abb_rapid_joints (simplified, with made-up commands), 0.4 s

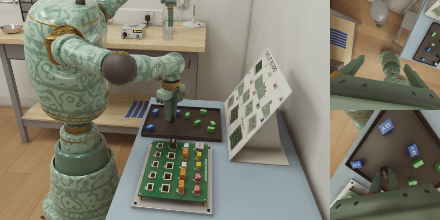R joints 104 48 -109 115 -119 90 -100, 441 -215 54, 0 -1 -100, 64 77 -1, 19. L joints 135 46 -98 107 162 -124 105, 428 211 317, 0 0 -100, 0 -100 0, 110. Torso joints 298. Base. Camera 461 -1264 654, -3 88 -48, 100 4 0
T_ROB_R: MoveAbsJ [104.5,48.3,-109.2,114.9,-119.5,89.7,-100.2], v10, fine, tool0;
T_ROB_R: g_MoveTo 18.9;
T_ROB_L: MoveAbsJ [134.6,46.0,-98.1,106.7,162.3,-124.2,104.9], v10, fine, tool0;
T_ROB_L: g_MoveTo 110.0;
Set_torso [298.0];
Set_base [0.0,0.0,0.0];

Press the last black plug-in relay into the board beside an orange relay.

T_ROB_R: MoveAbsJ [109.6,62.7,-109.6,114.8,-118.3,94.6,-101.5], v300, fine, tool0;
T_ROB_R: g_MoveTo 0.0;
Set_base [0.0,0.2,0.0];
